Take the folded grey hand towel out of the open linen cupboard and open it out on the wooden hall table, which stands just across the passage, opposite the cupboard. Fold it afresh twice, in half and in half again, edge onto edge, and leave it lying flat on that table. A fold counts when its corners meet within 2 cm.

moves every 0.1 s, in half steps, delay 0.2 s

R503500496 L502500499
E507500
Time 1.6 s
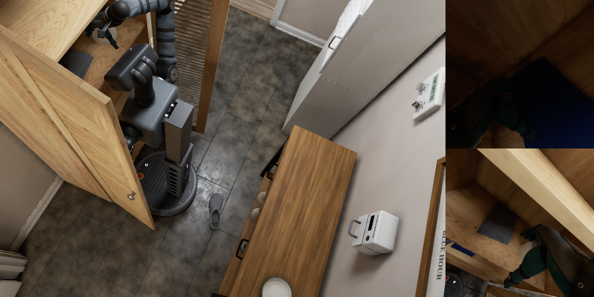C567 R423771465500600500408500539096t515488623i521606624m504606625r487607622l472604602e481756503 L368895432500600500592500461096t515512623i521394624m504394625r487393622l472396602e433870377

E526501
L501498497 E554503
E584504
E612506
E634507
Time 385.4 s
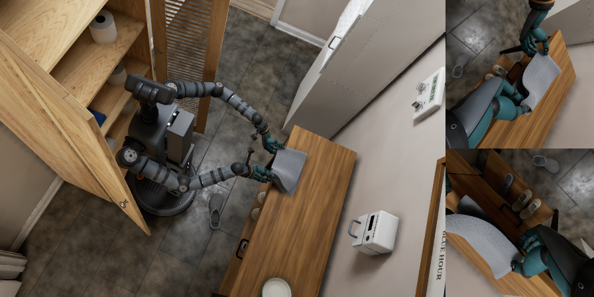C567 R636896414591509459482597481035t515523624i521572626m504574625r487571622l473573609e544863478 L617879372595517472499416445001t514463625i522448626m504447626r487453622l473451610e509864351

Rt500499500i500498500m500499500r500499500l500499500
Ri500499500m501500500r500498500l500497500
Rt500505500i500498500m500499500r500496500l500496500
Rt500502500i500498500m500497500r500499500l500499500
Rt500503500i500497500m500499500r500497500l500497500
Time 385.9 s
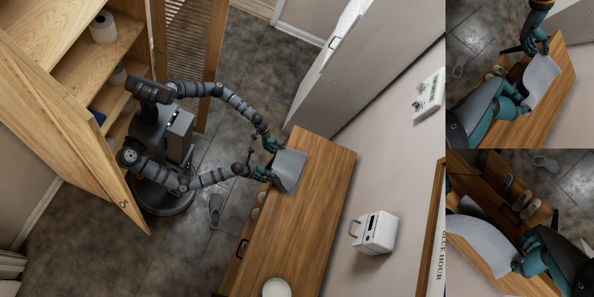C567 R636896414591509459482597481035t515522624i521571625m504573625r487569622l472571609e544863478 L617879372595517472499416445001t514463625i522448626m504447626r487453622l473451610e509864351

Rt501508499i500494499m500497500r500497500l500497500
Rt501514497i500492498m500496499l500496500
Ri500492498r500497500
Rt500510497i500494499m500496499r500497500l500497500
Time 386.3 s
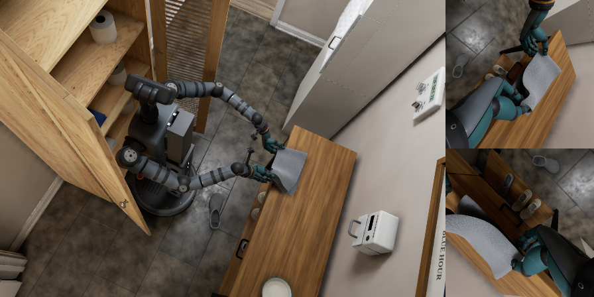C567 R636896414591509459482597481024t516529623i521566625m504570625r487566622l472568609e544862478 L617879372595517472499416445001t514463625i522448626m504447626r487453622l473451610e509864351

Ri500496500m500497500r500497500l500497500
Rt500505499i499496499
Rt500505499i499495499m500498500r500498500l500498500
Rt500506499m500498500r500498500l500498500
Ri500495499m500498500r500498500l500498500
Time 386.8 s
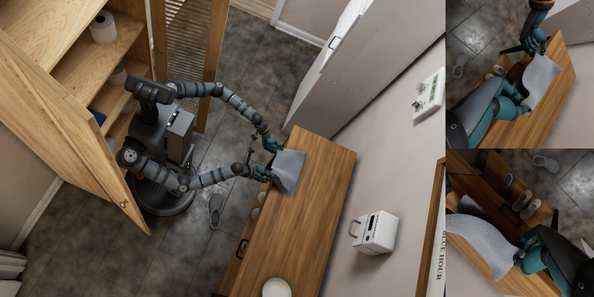C567 R636896414591509459482597481012t515536622i520562625m504564624r487561622l472563609e544862478 L617879372595517472499416445001t514463625i522448626m504447626r487453622l473451610e509864351

Rt501507499i500494499m500498500r500498500l500498500
R497500499t501507498m500498500r500498500l500498500
Ri500493499m500498500r500498500
Rt501508497i500492498m500498499r500498500l500498500
Rm500498500r500498500
Rl500498500
Rt501509497m500499500
Rr500499500
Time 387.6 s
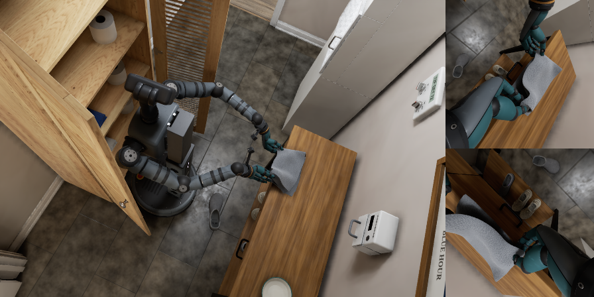C567 R636896414591509459482597481009t516536623i521560625m504560624r487557622l472559609e544863478 L617879372595517472499416445001t514463625i522448626m504447626r487453622l473451610e509864351

Rm500499500
hold
L496512495
Ri500492498 L499532490499502498500
Rt500510498 L501546483499502496500
Rl501499500 L500552481499500496500
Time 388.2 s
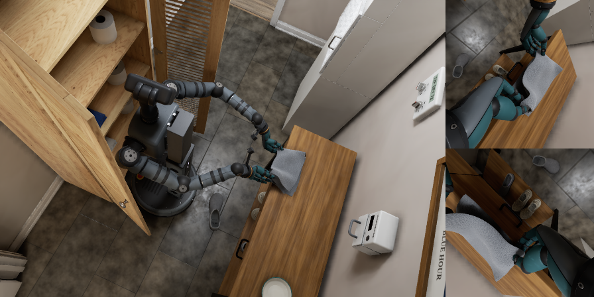C567 R636896414591509459482597481009t516536623i521560625m504560624r487557622l472559609e544863478 L618883371594516471498416445001t514463625i522448626m504447626r487453622l473451610e508866351

Rt500511497m500499499r500499500 L501546483499500496500
Rt500511496i499491497m500498499r500498500l500498500 L499538485
Rm500497499 L498522492t502483494i499509496m500506497r500499500l499499500
R496500499 Lt501491497i499502499m500501498r500494500l499495500
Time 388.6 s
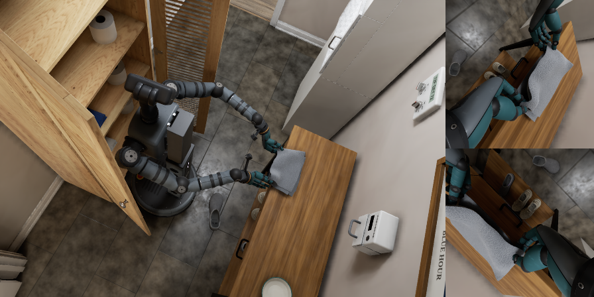C567 R636896414591509459482597481009t516537623i521560626m504560624r487556622l473558609e544863478 L618892368595514471496416446001t514463625i522448626m504447627r487453622l473451610e507869352

Lt501498498i500494500m500497498r500490500l499493500
Lt500500499i499495499m500496499r500490500l500491500
Lt501500499r500494500l501494500
Lm500498500r500498500
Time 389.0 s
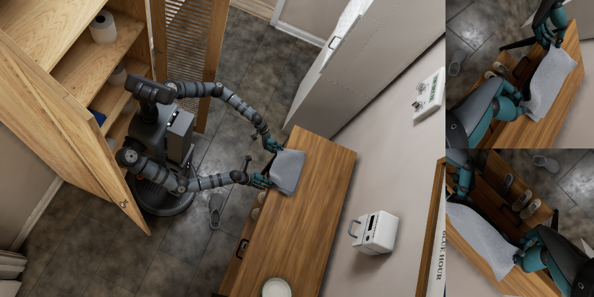C567 R636896414591509459482597481009t516536623i521560625m504559624r487555622l472557609e544863478 L618893368595514471496416446004t515463624i521444626m504444625r487444622l472444610e506869352

L496498499t500503500i500497500m500497500r500497500l500496500
L495498497t500502500i500499500m500499500r500499500l500498500
L496498493t500506500i500495500m500495500r500495500l500494500
L496498493t500502500i500499500m500499500r500499500l500498500
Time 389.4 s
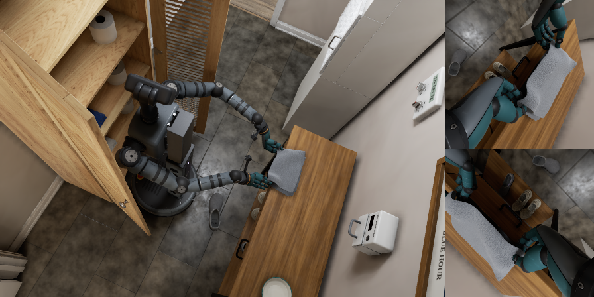C567 R636896414591509459482597481009t516536623i521560625m504559624r487555622l472557609e544863478 L618893367595514471496416446009t515465624i521441625m504441625r487441622l473439610e506869351

L494498496t500506500i500494500m500494500r500493500l500494500
L494498496t500501500i500499500m500499500r500498500l500499500
L494498496t500506500i500493500m500493500r500493500l500494500
L494496496t500501500i500499500m500499500r500499500l500499500
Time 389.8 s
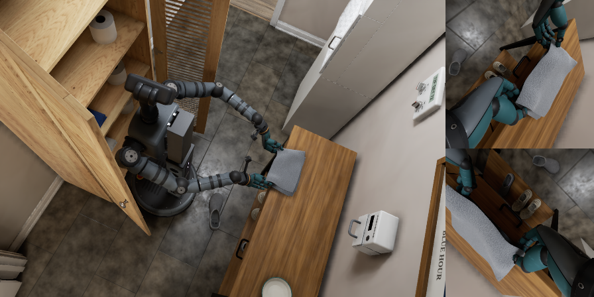C567 R636896414591509459482597481009t516536623i521560625m504559624r487555622l472557609e544863478 L618893366595514471496416446018t515470624i521437625m504437625r487436622l473434610e506869351

L492498490t500507500i500493500m500494500r500494500l500494500
L489500485t500501500i500499500m500499500r500499500l500499500
L482500478497500499500t500507500i500493500m500494500r500494500l500494500
L477500474t500501500i500499500m500499500r500499500l500499500
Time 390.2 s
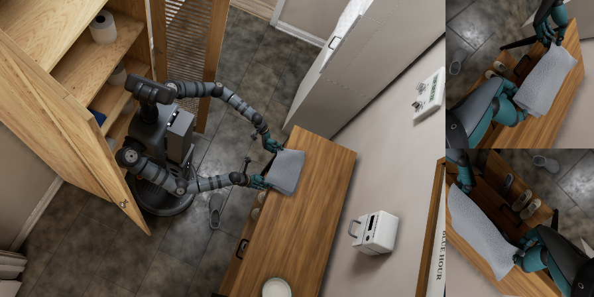C567 R636896414591509459482597481009t516536623i521560625m504559624r487555622l472557609e544863478 L617893364595514471496416446027t515474624i521432625m504432625r487431622l473430610e505870349

L469504476493498498500t500507500i500494500m500494500r500494500l500493500
L462508487487494498500t500501500i500499500m500499500r500499500l500499499
L461508504485494499500t500506500i500494500m500493500r500494500l500494499
L462510519487494498500t500501500i500499500m500499500r500499500l500499500
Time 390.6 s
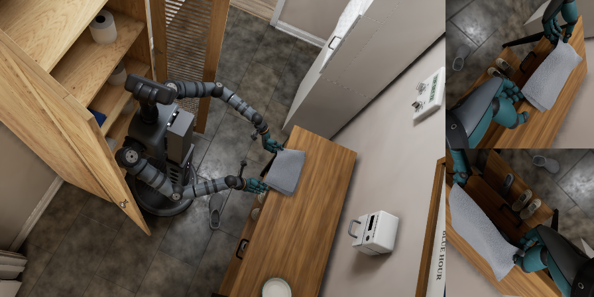C567 R636896414591509459482597481009t516536623i521560625m504559624r487555622l472557609e544863478 L611894360595511472496413451036t515479624i521428625m504428625r487427622l473425610e500873342

L471508528489496499500t500506500i500494500m500494500r500494500l500493500
L483506531490498501500t500509500i500491500m500492500r500492500l500491500
L493502523i500492500
L496502508498500501500
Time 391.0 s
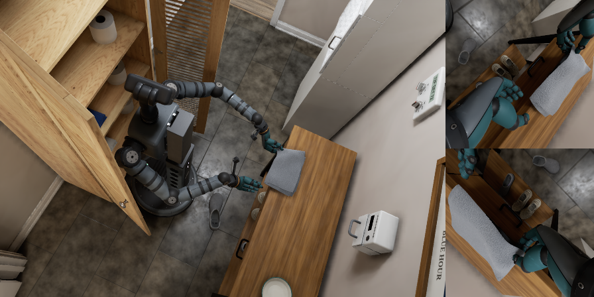C567 R636896414591509459482597481009t516536623i521560625m504559624r487555622l472557609e544863478 L605896366596509474498409460047t515484624i521422625m504422625r487422622l473419609e497876341

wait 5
L498498501
hold
hold
L504500513t501498500i500501500m500501500r500501500l500502500e508502518
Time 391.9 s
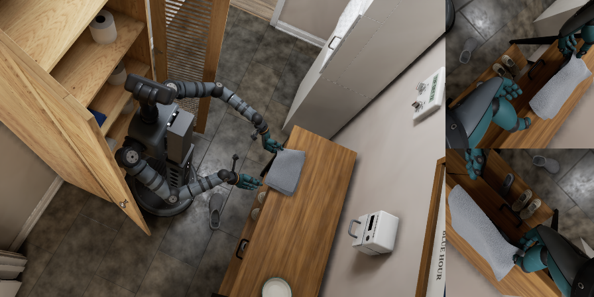C567 R636896414591509459482597481009t516536623i521560625m504559624r487555622l472557609e544863478 L605896367596509474498408460057t514489624i521418625m504417625r487417622l473414609e497876341

L511500528t501495500i500502500r500505500l500506500e516500530
L517500532t501490500i500504500m500502500e521494533
L520496529t500495500i500504500m500505500
L519494519t500496500i500505500m500505500r500504500l500504500
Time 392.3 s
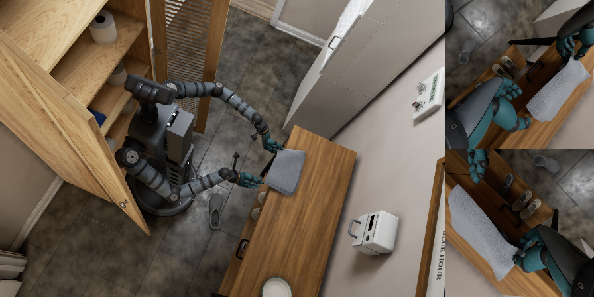C567 R636896414591509459482597481008t516536623i521560625m504559624r487555622l472557609e544863478 L607896371596509474498408460053t515486624i521419625m504418625r487420622l473418609e500876346

L513492506t500497500i500505500m500505500r500505500l500505500
L504484501i500505500m500505500
L500476500t500499500i500501500m500501500
L500474500t500494499i500503499m500502499
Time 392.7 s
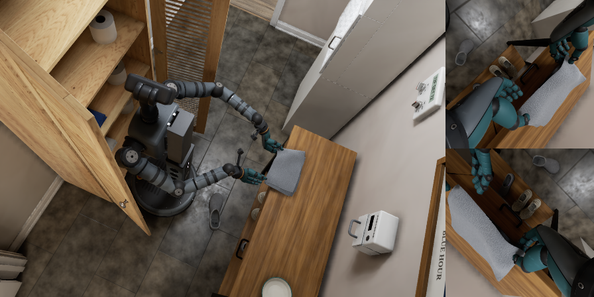C567 R636896414591509459482597481008t516536623i521560625m504559624r487555622l472557609e544863478 L611895374596509474498408460041t515480624i521425625m504424625r487425622l473424609e503874349

L501476497t499500500i500501500m500501500r500502500l500501500
L505484496t500496500i500503500m500502500r500505500l500505500
L509494495t500500501i500500501r500503500l500502500
L507500496t500497500i500504500m500505500r500503500l500503500
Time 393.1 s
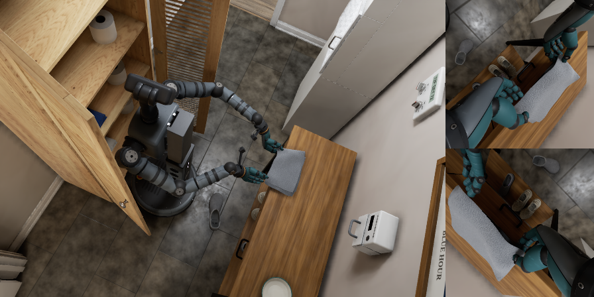C567 R636896414591509459482597481008t516536623i521560625m504559624r487555622l472557609e544863478 L612890374596509474498408460036t515477624i521427625m504426625r487427622l473425609e505871349

L502502499i500501500m500501500r500503500l500503500
L497504503t500492498i500505499m500503499r500504500l500504500
Lt500496500i500504500m500504500r500505500l500504500
L496504501r500504500l500504500
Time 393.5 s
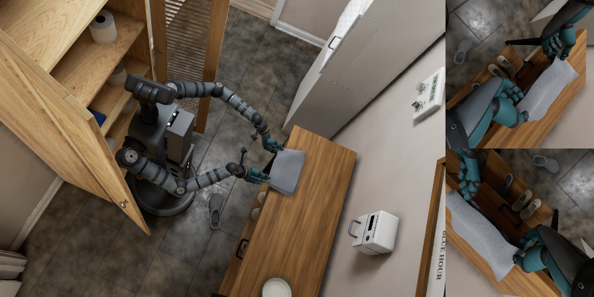C567 R636896414591509459482597481008t516536623i521560625m504559624r487555622l472557609e544863478 L614890374596509474498408460031t515475624i521430625m504429625r487432622l473430609e505870350

L498504501t500499501i500503501m500506501r500506500l500505500
L497504503t500497500i500504500
L497504503i500505500m500505500r500506500l500504500
L496504501t500496500i500506500m500506500l500504500
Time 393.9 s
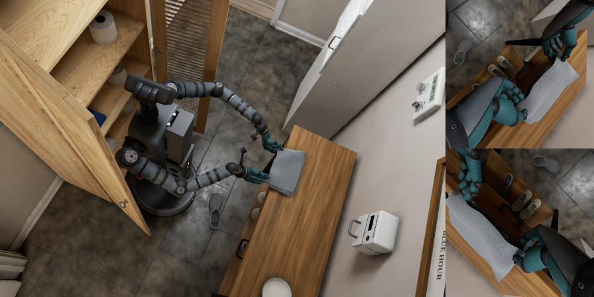C567 R636896414591509459482597481008t516536623i521560625m504559624r487555622l472557609e544863478 L614891375596509474498408460021t515470624i521435626m504435626r487439622l473436609e505871350

L496504501i500505500m500506500r500505500l500504500
L496504501t500497500i500506500m500506500r500506500l500504500
Lt500496500i500506500m500506500r500506500l500504500
L498500501t499496500i500506500m500506500r500506500l500504500
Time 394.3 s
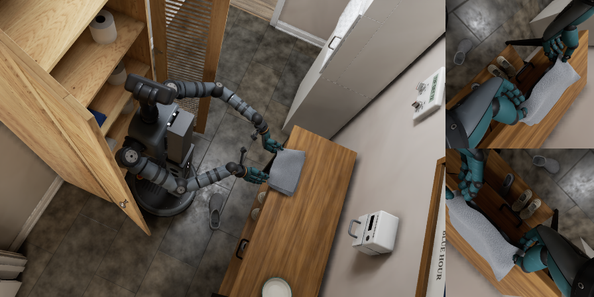C567 R636896414591509459482597481008t516536623i521560625m504559624r487555622l472557609e544863478 L614892375596509474498408460011t516467624i521440626m504441626r487443622l473440609e505871351

Lt499496500i500506499m500506499r500506499l500505500
Lt500496500i500506499m500506499l500505500
Lt500496500i500506499m500506500l500505500
Lt500496500l500505500
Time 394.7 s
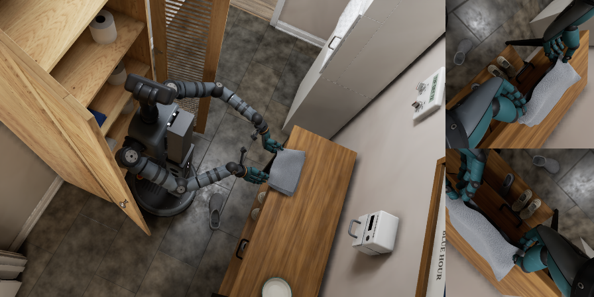C567 R636896414591509459482597481008t516536623i521560625m504559624r487555622l472557609e544863478 L614893375596509474498408460000t515463624i521448625m504448625r487451622l473445609e505871351

Lt500495500i500504499
Lt500494500
L504496499499498498500t500493499l500501500
L512494498t500492499
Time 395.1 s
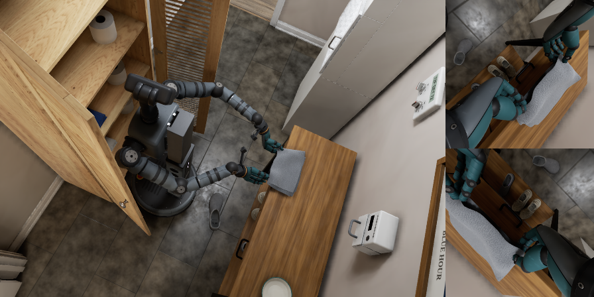C567 R636896414591509459482597481008t516536623i521560625m504559624r487555622l472557609e544863478 L614893375596509474498408460000t515461625i521450625m504453626r487452621l473450609e505871351

L515494499t501493498m501502499
L513496500t501488496i499506498m501504498
L506496500t502481493i498511496m501505497
L498498501e505490503
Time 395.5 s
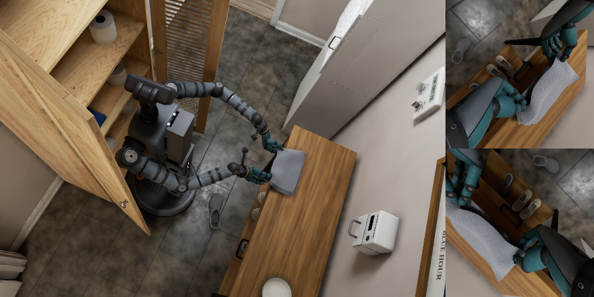C567 R636896414591509459482597481008t516536623i521560625m504559624r487555622l472557609e544863478 L617892375597508475498408461000t515459626i522449626m504452626r487452621l473451609e508868354

L490502501t501488496i499507497m500502498r500498501l499498500e500496494
L484502501t501495498i500503499m500499499r500497500l500497500
L476504504t501505500i501494500m499489502r500492500l500492500
L471508501t501501499i500499499m500497499r500496500l500496500
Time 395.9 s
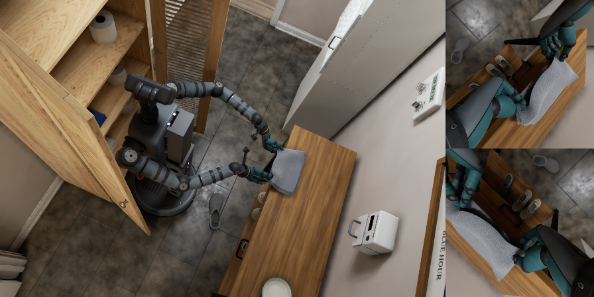C567 R636896414591509459482597481008t516536623i521560625m504559624r487555622l472557609e544863478 L617892376597508475498408461000t514457625i521449626m504452626r487452622l472450609e507868352

L469512502t500506500i500494500m500493500r500493500l500492500
L466516500t500501500i500499500m500500499r500499500l500498500
L468516498t500507500i500494500m500494500r500494500l500493500
L471518495t500502500i500499500m500498500r500498500l500499500
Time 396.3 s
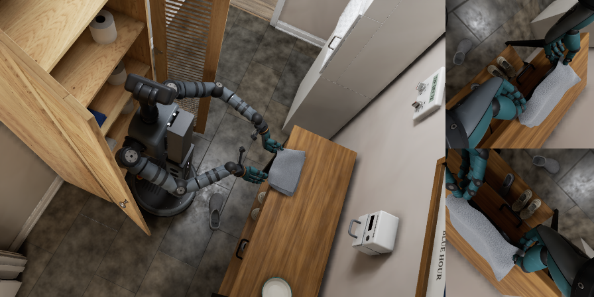C567 R636896414591509459482597481008t516536623i521560625m504559624r487555622l472557609e544863478 L611894377597508475498408461001t515461625i521445626m504445626r487445621l473443609e503873348

L480512490t500507500i500493500m500493500r500493500l500493500
L486506490t500511500i500490500m500490500r500491500l500492500
L494500494i500490500m500490500r500490500l500492500
Ll500493500
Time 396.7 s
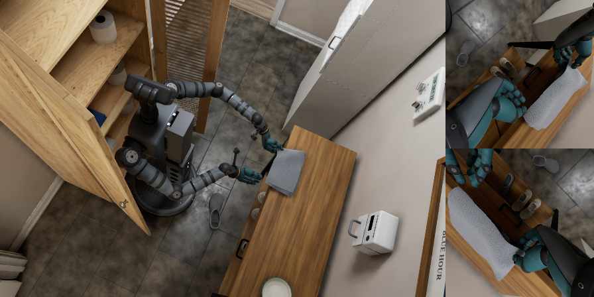C567 R636896414591509459482597481008t516536623i521560625m504559624r487555622l472557609e544863478 L606897375597508475498408461011t515466625i521440626m504440626r487440621l473438609e500875344

hold
hold
L494500502503498495500i500499500r500499500
L492500507503498489500t500501500m500499500r500498500l500499500
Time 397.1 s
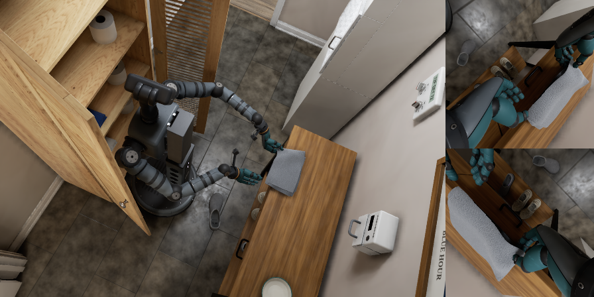C567 R636896414591509459482597481008t516536623i521560625m504559624r487555622l472557609e544863478 L606897375597508475498408461028t515475624i521432626m504432626r487431621l473429609e500875344

L496500508504496486500t500506500i500494500m500494500r500494500l500494500
L503498510505496484500t500502500i500499500m500498500r500498500l500498500
L506500506505498484500t500506500i500494500m500494500r500494500l500494500e492518515
L509500508504498486500t500501500i500499500m500499500r500499500l500499500
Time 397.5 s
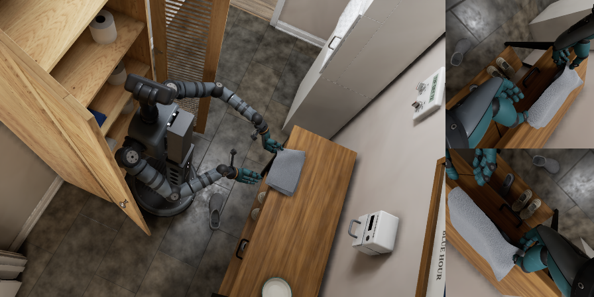C567 R636896414591509459482597481009t516536623i521560625m504559624r487555622l472557609e544863478 L606897376597501478491410458034t515477625i521429626m504429626r487428621l473426609e497878344

L512500505503500491500t501507500i500493500m500493500r500494500l500494500
L515500499502500493500t501501500i500499500m500499500r501500500l500499500
L520500496t500506500i500494500m500494500r500494500l500494500
L525500492t500501500i500499500m500499500r500499500l500499500
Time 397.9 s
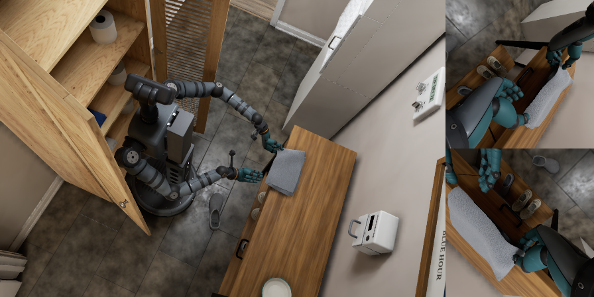C567 R636896414591509459482597481008t516536623i521560625m504559624r487555622l472557609e544863478 L609897378597492478483412456043t515482625i521424626m504424626r487424621l473422609e498880347

L525500492t500504500i500497500m500497500r500496500l500497500
L520502489t500499500i500502500m500502500r500501500l500502500
L512502492
L505504496t500496500i500504500m500504500r500503500l500501500
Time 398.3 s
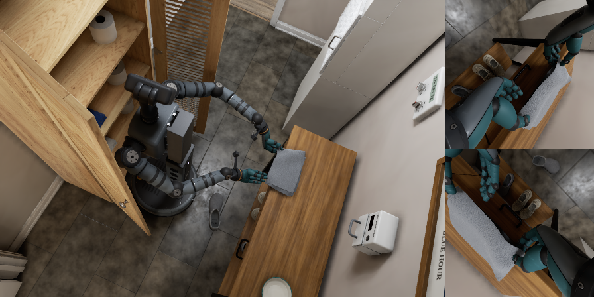C567 R636896414591509459482597481008t516536623i521560625m504559624r487555622l472557609e544863478 L615898376597491478482412456049t515485625i521421626m504421626r487421621l473419610e502876350

L502504499t500496499m500502499r500504500l500503500
L503504501t500492499i500504499m500503499r500506500l500506500
L504504501t500496500i500504500m500504500r500504500l500503500
L504504501t500499500m500501500r500506500l500506500
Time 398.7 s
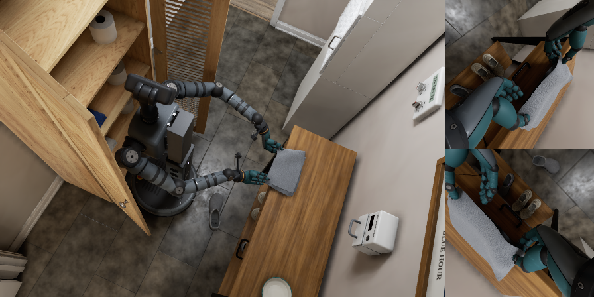C567 R636896414591509459482597481008t516536623i521560625m504559624r487555622l472557609e544863478 L617899375597492478483412456040t515480624i521426626m504425625r487425622l473423610e503875352

L504504499t500495500i500505500m500502500r500505500l500506500
L503502501t500497500m500504500l500504500
L501500502i500506500m500505500r500504500l500504500
L500500500t500497500i500505500m500505500r500505500l500505500
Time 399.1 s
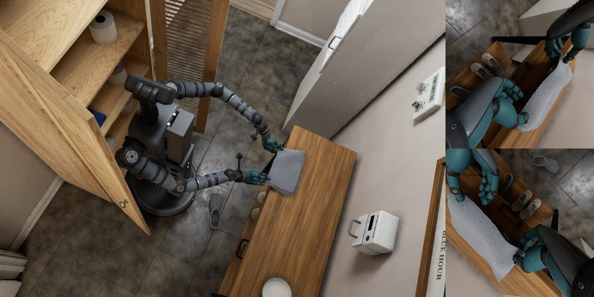C567 R636896414591509459482597481008t516536623i521560625m504559624r487555622l472557609e544863478 L619900376597491478482412456031t515475624i521431625m504428625r487431622l473429610e504874354

L497498499t500497500i500505500m500505500r500505500
L496494499t500496500m500505500
Lt500496500m500505500
Lt500496500m500503500
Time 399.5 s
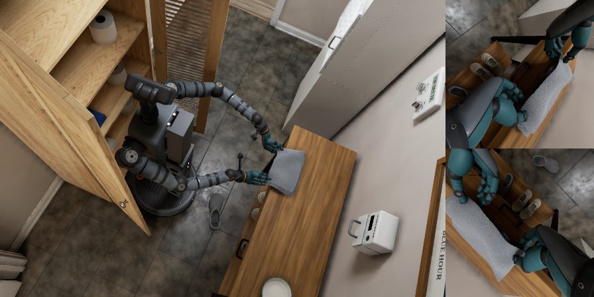C567 R636896414591509459482597481008t516536623i521560625m504559624r487555622l472557609e544863478 L619900376597492479483412456024t515474624i521436625m504434625r487436622l473434610e505874354

Lt500495499i500504499r500505500l500506500
Lt501490497i500507498m500502499r500506500l500507500
Lt501486496i499509498m500503499r500506500
hold
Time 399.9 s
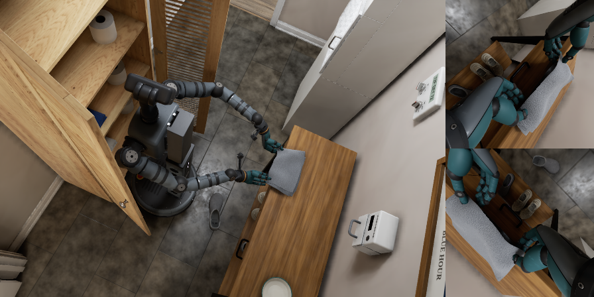C567 R636896414591509459482597481008t516536623i521560625m504559624r487555622l472557609e544863478 L619899376597492478483412456016t515469624i521439625m504438625r487440622l473439610e505873354

L497498499m500502499
L497498499t501490497i500507498m500502499r500501500l500501500
L496498499t501490497r500501500l500502500
L496496499i500508498m500502500
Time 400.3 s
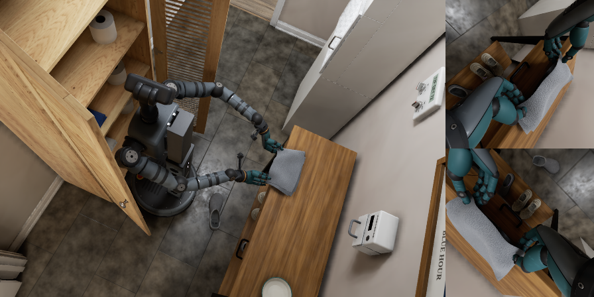C567 R636896414591509459482597481009t516536623i521560625m504559624r487555622l472557609e544863478 L619899376597491478482412456010t516466623i520441625m504440624r487444622l473441610e505873354

Lt501489497r500501500
Lm500502500r500501500
Ll500501500
Lt501488496i500508497m500503499r500502500
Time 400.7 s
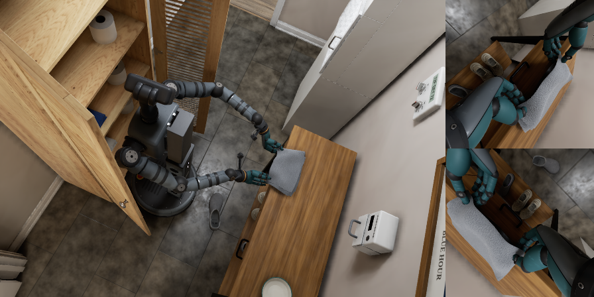C567 R636896414591509459482597481009t516536623i521560625m504559624r487555622l472557609e544863478 L619899376597492478483412456009t516466623i521442625m504442624r487446622l473444610e505873353

Ll500502500
R497496499 L497498499
R497488499499500498500 L497488499
R497480499499500496500 L497476499498500501500
R497472499499500496500 L499468496496500501500
R497466497499500496500 L499462496497500503500i499507498
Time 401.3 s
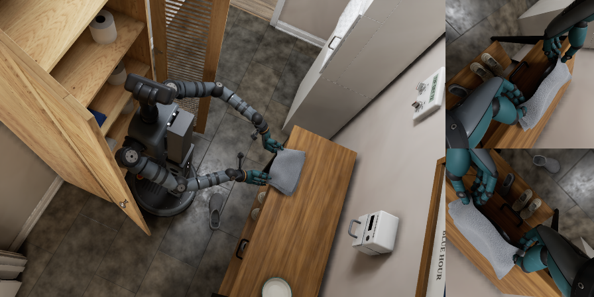C567 R636894414591508459483597481008t516536623i521560625m504559624r487555622l472557609e544862479 L619896375597492478483412456007t516465623i521443625m504442624r487447622l473445610e505872352

R499462496499500496500 L498460494
R498460494499500496500 L498456494496502501500
R497456490498500494500 L497452490
R498450486498500494500 L498446486496502499500i500507498
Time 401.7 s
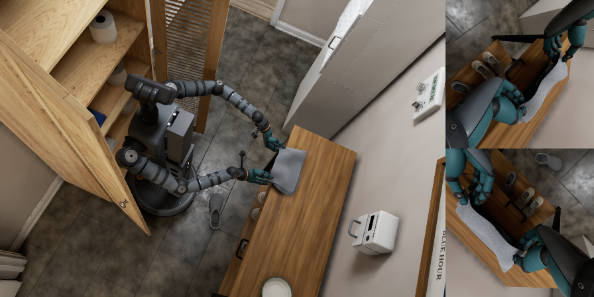C567 R636887414591505458485597480008t516536623i521560625m504559624r487555622l472557609e545859480 L619888374597493478484410459007t515465623i521443625m504442624r487447622l473445610e506868349

R496448482498500494500e506496487 L498444480494502500500e507484496
R497446478498500494500e505504484 L498444480494502500500e505492503
R495450478498500494500e506504479 L497446478494502500500t501488497r500501500e504494505
R496448476496500493500e506502479 L496446474494502500500e504496507
